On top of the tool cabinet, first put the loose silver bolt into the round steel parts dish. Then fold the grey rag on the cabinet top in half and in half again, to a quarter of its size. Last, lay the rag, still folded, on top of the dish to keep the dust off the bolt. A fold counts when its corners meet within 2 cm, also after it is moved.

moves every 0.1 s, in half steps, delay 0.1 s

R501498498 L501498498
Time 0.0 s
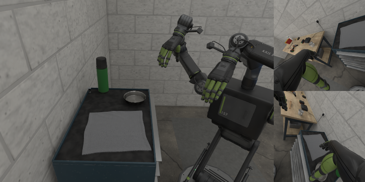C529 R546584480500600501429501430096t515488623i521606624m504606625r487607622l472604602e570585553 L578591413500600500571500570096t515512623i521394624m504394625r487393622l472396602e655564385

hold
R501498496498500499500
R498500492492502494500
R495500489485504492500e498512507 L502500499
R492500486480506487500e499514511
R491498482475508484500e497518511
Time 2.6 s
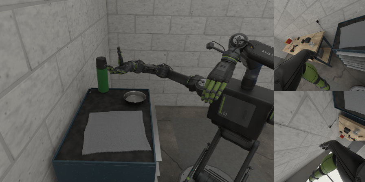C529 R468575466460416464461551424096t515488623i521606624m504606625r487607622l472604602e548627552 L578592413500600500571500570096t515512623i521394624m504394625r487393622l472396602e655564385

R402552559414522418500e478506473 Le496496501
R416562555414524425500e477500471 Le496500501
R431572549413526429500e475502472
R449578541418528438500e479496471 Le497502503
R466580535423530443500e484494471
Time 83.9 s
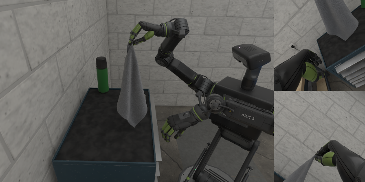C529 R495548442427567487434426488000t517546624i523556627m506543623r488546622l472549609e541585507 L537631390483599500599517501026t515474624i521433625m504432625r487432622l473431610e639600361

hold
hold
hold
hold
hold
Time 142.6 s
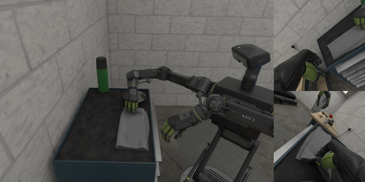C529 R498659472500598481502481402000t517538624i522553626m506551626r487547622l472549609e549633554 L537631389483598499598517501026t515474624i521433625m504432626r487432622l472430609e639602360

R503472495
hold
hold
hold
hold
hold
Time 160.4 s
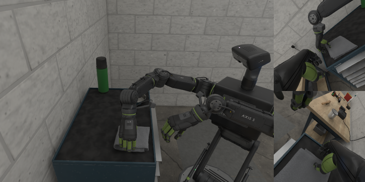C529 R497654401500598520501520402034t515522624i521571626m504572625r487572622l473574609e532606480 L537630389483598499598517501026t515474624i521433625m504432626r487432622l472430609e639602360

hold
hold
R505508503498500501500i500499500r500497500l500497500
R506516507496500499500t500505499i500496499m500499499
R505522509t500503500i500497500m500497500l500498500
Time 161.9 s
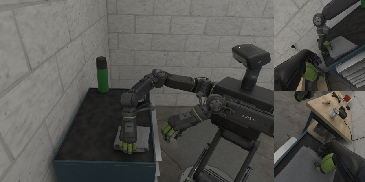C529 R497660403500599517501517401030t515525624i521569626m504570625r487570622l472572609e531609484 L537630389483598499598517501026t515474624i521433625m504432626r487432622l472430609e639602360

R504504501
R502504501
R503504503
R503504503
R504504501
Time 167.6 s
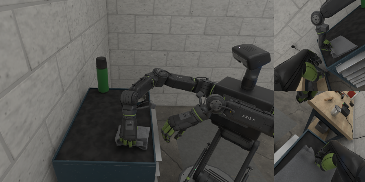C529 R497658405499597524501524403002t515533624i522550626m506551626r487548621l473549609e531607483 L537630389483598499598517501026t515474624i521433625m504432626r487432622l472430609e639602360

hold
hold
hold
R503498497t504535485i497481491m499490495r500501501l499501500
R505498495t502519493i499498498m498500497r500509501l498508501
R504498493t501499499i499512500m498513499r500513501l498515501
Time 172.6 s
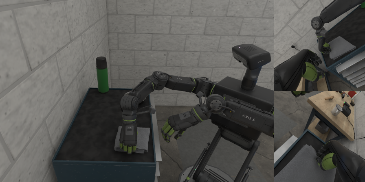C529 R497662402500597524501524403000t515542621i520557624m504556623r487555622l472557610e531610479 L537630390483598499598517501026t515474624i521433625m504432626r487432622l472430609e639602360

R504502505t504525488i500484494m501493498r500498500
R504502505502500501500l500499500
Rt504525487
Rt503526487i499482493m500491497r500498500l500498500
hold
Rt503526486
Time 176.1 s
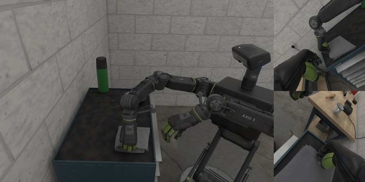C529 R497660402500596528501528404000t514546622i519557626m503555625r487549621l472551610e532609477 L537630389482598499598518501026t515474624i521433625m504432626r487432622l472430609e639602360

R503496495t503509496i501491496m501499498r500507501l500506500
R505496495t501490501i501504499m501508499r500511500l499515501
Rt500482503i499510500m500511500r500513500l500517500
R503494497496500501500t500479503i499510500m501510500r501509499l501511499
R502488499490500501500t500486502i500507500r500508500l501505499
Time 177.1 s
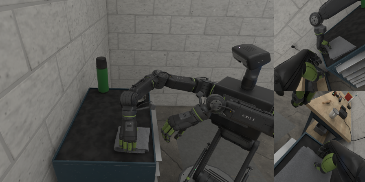C529 R497656401500598519501519402026t515526624i521567625m504567625r487567621l472569609e531609480 L537630390483598499598517501026t515474624i521433625m504432626r487432622l472430609e639602360

hold
R503506497
R502512493502500501500
R503514489
R503512489504500499500
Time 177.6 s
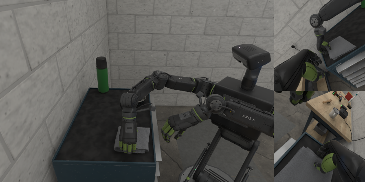C529 R497658400500598520501520402025t515526624i521567625m504567625r487567621l472569609e531609479 L537630389483598499598517501026t515474624i521433625m504432626r487432622l472430609e639602360

R505508495502500499500
hold
hold
Rt500501500
hold
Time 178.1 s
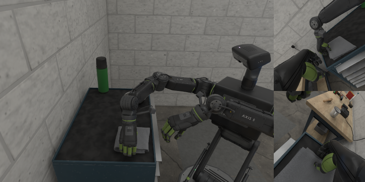C529 R497660399500598521501521402026t515526624i521567625m504567625r487567621l472569609e532610477 L537630389483598499598517501026t515474624i521433625m504432626r487432622l472430609e639602360

R504500499
R502502501
R502504501
R502504501
R504504501
R503502503t500500501
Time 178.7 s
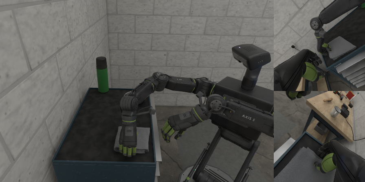C529 R497661399500598521501521402025t515527624i521567625m504567625r487567621l472569609e532611477 L537630389483598499598518501026t515474624i521433625m504432626r487432622l472430609e639602360

R503504503
hold
hold
Rt500506500i500496500m500495500r500495500l500495500
R503502503504500501500
R504504505506500500500t500507499i500496500m500495500r500495500l500495500
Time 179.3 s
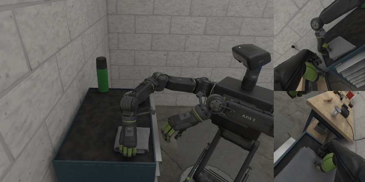C529 R497662399500598521501521402023t515528625i521566625m504566625r487566622l472568609e531611478 L537630389482598499598518501026t515474624i521433625m504432626r487432622l472430609e639602360

R503504503506500500500t500507499i500496500m500495500r500495500l500495500
R503502503t500507499i500496500m500495500r500495500l500495500
R504502505504500501500t500501500i500495500m500495500r500495500l500495500
R504504505506500500500i500495500m500494500r500495500l500494500
R504504505506500500500i500495500m500494500r500495500l500495500
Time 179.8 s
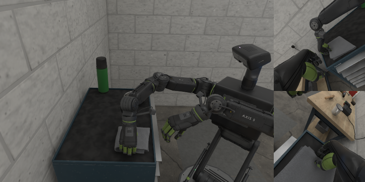C529 R497661401499597526501526403010t515534625i521560625m504558626r487558622l472560609e532611476 L537630389482598499598518501026t515474624i521433625m504432626r487432622l472430609e639602360

R504502505506498498500i500494500m500493499r500495500l501494500
Ri500494500m500493499r500495500l501494500
R503502503i500494499m500493499r500494500l500494500
Ri500493498
R503502503t501516495i499492497m501496497
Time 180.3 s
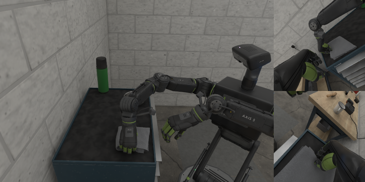C529 R497662401500596529501529404005t515531625i521552626m504551626r487550622l472551610e532611475 L537630389483598499598517501026t515474624i521433625m504432626r487432622l472430609e639602360

R503502503t503530489i499487494m501493495
R503504503t505539482i498482491m501490494
hold
hold
Rt505535483
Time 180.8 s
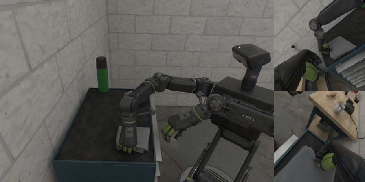C529 R497662402500596529501529404000t515536624i521550625m503548625r487547622l472549609e532611475 L537630390482598499598518501026t515474624i521433625m504432626r487432622l472430609e639602360

Ri498480491
Rm502490495
Rt505536482i498480490
Ri498480490m502489495
R502492501
R504480505
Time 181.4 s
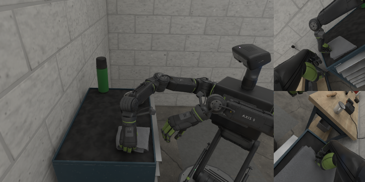C529 R497662402500596529501529404000t515537624i521550625m503548625r487547622l472549609e532611475 L537630389482598499598518501026t515474624i521433625m504432626r487432622l472430609e639602360

R504472507
R504466507
R504462507
R504460507
R504468505
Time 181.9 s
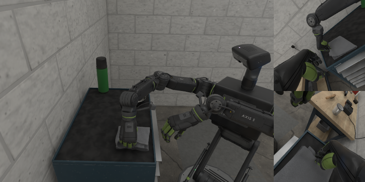C529 R497655403500596529502529404000t516537624i522550625m505548626r487547622l472549609e533608476 L537630389483598499598517501026t515474624i521433625m504432626r487432622l472430609e639602360

R505484503
hold
hold
hold
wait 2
R503514497
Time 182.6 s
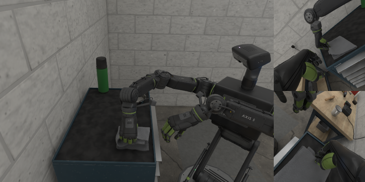C529 R497651404500596529502529404000t516537624i522550625m505548626r487547622l472549609e533607476 L537630389483598499598517501026t515474624i521433625m504432626r487432622l472430609e639602360

R503532495
R502542493
R502536493
R503522497
Re501500498
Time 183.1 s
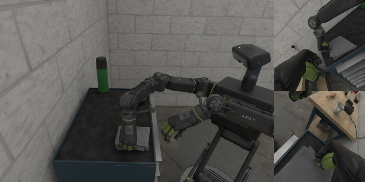C529 R497660402500596530502530404000t516537624i522550625m505548626r487547622l472549609e532610476 L537631389483598499598517501026t515474624i521433625m504432626r487432622l472430609e639602360

R504498501
hold
hold
R503498497t504532485i497482492m500491495r500501500l500502500
R507498494t502516493i499498498m499503498r500508501l499508501
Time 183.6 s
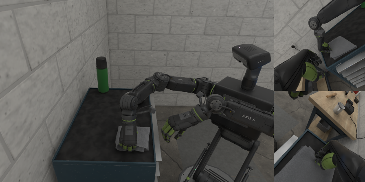C529 R497660402500596529501529404000t515537624i522550625m504548626r487547622l472549609e532610476 L537630389482598499598518501026t515474624i521433625m504432626r487432622l472430609e639602360

R506498492t500495500i499513501m500516500r500518501l499519501
R504496493t500485500i499518500m501519500r500520500l500521500
R502494493498502499500t500482501i499518500m501519500r501514500l501513499
R503490495493502496500t500484501i500511499m501510500r501508499l501506499
R505486496492502494500t500494500i500504499l501503499
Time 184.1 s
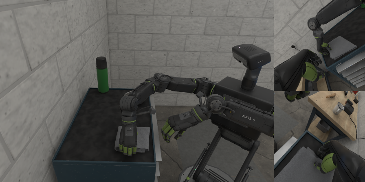C529 R497660400501596528501528404030t515524624i521569626m504569625r488569622l472570610e533610474 L537630389483598499598517501026t515474624i521433625m504432626r487432622l472430609e639602360

R508484498491502492500t500500501
R514482498491502492500t500503500
R519482501492504494500
R516488499
hold
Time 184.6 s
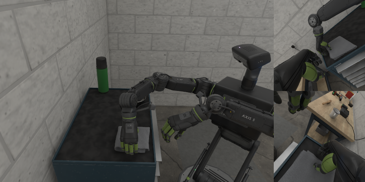C529 R500656399508597521500521402033t515523624i521571625m504571625r488571621l473573609e532610477 L537630389483598499598517501026t515474624i521433625m504432626r487432622l472430609e639602360

hold
hold
R507506502504508501500
R511512503509516502500
R515514502511518503500
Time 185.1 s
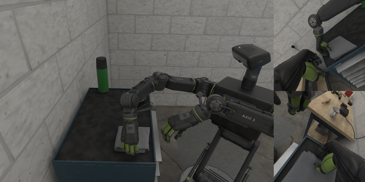C529 R501657399509597523496523403033t515523624i521571625m504571625r488571621l473573609e532610477 L537630389483598499598517501026t515474624i521433625m504432626r487432622l472430609e639602360

R515514502511518503500
hold
R504502501502504501500
hold
hold
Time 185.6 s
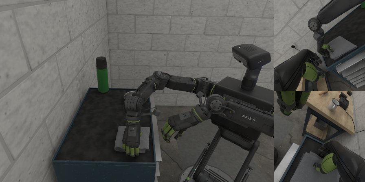C529 R503660400509596528486529405033t515523624i521571625m504571625r488571621l473573609e532609478 L537630389483598499598517501026t515474624i521433625m504432626r487432622l472430609e639602360

hold
R504498501
hold
R504500501
R504502501
hold
R503500503
R503500503
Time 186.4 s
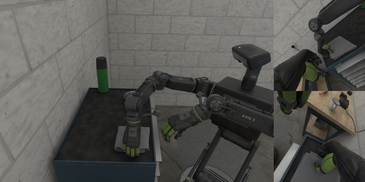C529 R503661400509596528486529405033t515523624i521571625m504571625r488571621l473573609e532609478 L537630389483598499598517501026t515474624i521433625m504432626r487432622l472430609e639602360

R502502501
hold
hold
hold
Rm499500500
R504500501
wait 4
R503498503506500498500i500500501
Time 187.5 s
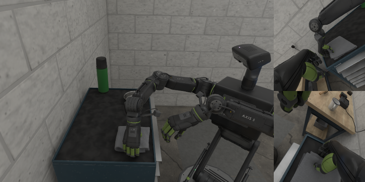C529 R503661400509596528486529405032t515523624i521570625m504570625r488571621l473573609e532610478 L537630389483598499598517501026t515474624i521433625m504432626r487432622l472430609e639602360

R502496506510500497500m501501501
R502498506
R503498510i501500500
R503498512496500501500i501500500
R503496512492502502500m500500499
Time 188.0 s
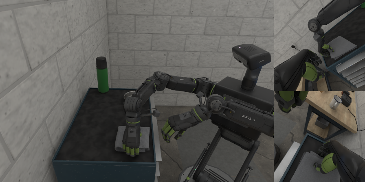C529 R503661402510594532487533406032t515523624i521570626m504570626r488571621l473573609e532609477 L537630389482598499598518501026t515474624i521433625m504432626r487432622l472430609e639602360

R502494514484502502500
R504492513476500505500i499500500m499500500
R504492513472500504500
R504494513472500504500t500499500
R503496512478500504500
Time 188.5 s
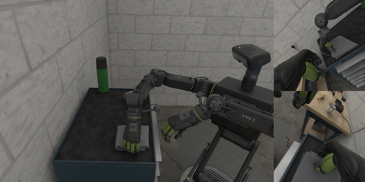C529 R503660404508598516485517402032t515524624i521570626m504571625r488571621l473573609e529610490 L537630390483598499598518501026t515474624i521433625m504432626r487432622l472430609e639602360

R504496507484500502500
hold
R502498501498500501500
hold
Rt500499501
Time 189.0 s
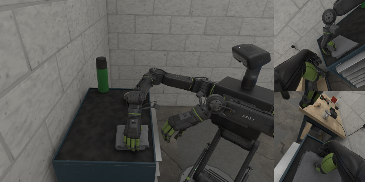C529 R503660405506600503485504401032t515523624i521570626m504571625r488571621l473573609e528613498 L537630389483598499598518501026t515474624i521433625m504432626r487432622l472430609e639602360

hold
hold
hold
R503500503t500499500
hold
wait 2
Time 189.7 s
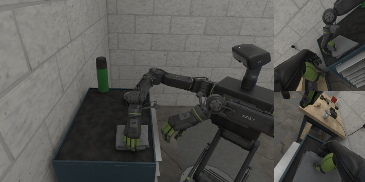C529 R503660406506600503485504401032t515524625i521570626m504571625r488571621l473573609e528613499 L537630389483598499598517501026t515474624i521433625m504432626r487432622l472430609e639602360

R503500497510500499500t500498500
R503502495520500498500
R504502493526500497500
R505504495526500497500
R503502497520500496500
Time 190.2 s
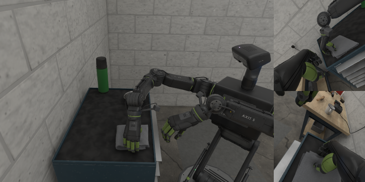C529 R503661405508598518485519403033t515523625i521570626m504571625r488571621l473573609e529611492 L537630389483598499598517501026t515474624i521433625m504432626r487432622l472430609e639602360

R504502499514500498500e507492467
hold
Rt500499499
Rt500500499m501500500
R502500501i501500500
R502500501502500499500t500503500i501496500m500496500r500496500l500496500
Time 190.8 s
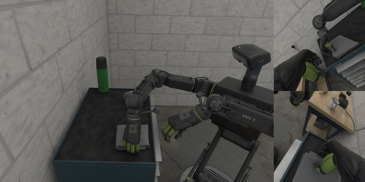C529 R503661405509596527486528405033t515522624i521570626m504570625r488571621l473573609e530609485 L537630389482598499598518501026t515474624i521433625m504432626r487432622l472430609e639602360

R503500503506500498500i500496500
R504500505508500500500t500503501
R504500505510500499500t500503501
R504500505510500499500t500505499i500496499m500498499r500493500l500493500
Rt501516495i500489497m500494498r500492500l500492500
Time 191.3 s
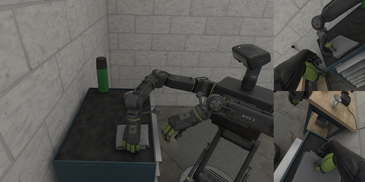C529 R503661406510594532486533407025t515526624i521566626m504567625r488567621l472569609e531609482 L537630389483598499598517501026t515474624i521433625m504432626r487432622l472430609e639602360

Rt501518494i500488497m500493498
Rt501510497i500494498m500496499
Rt500502500i500498500m500499501r500498500l500498500
Rt500499501i500499500
Rt500498501i500499501r500498500l500498500
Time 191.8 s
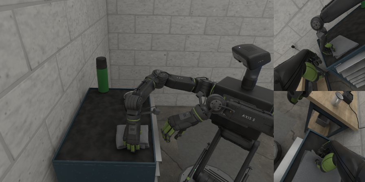C529 R503662407510593534486535407010t516535622i521559624m504561624r488559621l472561609e531609481 L537630390483598499598518501026t515474624i521433625m504432626r487432622l472430609e639602360

Rt500498501r500497500l500498500
Rt500498501l500498500
R502498501m500499500l500498500
Rr500499500
Rr500499500
Rl500499500
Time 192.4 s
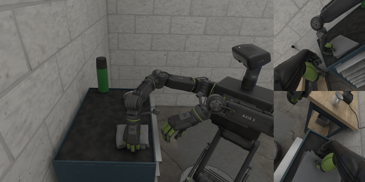C529 R503662407510593534486535407013t516532624i521559625m504561625r488556622l472557609e531609481 L537630389483598499598518501026t515474624i521433625m504432626r487432622l472430609e639602360

R502496501488500501500t500499500
R503494503472500504500
R502492508466500505500r500499500
R502492508466500505500
R504494505468500505500
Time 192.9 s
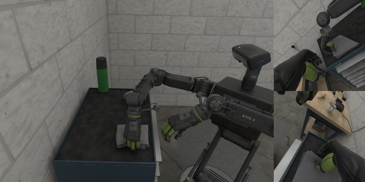C529 R503661407508598516486517402014t516531624i521558625m504560625r488555622l472557609e529610491 L537630390482598499598518501026t515474624i521433625m504432626r487432622l472430609e639602360

R503494503473500506500
R502496501482500503500
hold
R504498499
hold
